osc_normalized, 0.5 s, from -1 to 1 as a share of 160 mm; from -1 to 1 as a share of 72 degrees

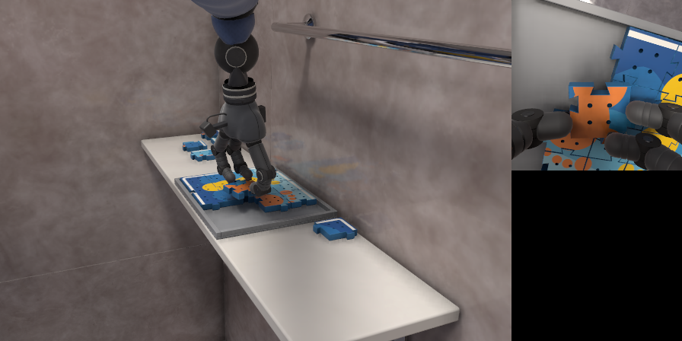R 732 -206 49, 11 11 -99, -19 98 9, 37, tips 0 -33 160, 15 35 161, -15 18 157. Base. Camera 393 -1073 403, 36 87 -33, 92 -38 0

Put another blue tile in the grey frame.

[0.013, -0.105, -0.080, 0.001, 0.002, -0.145, 0.71, 0.000, 0.000, 0.000, 0.000, 0.000, 0.000, 0.000, 0.000, 0.000, 0.000, 0.000, 0.000]
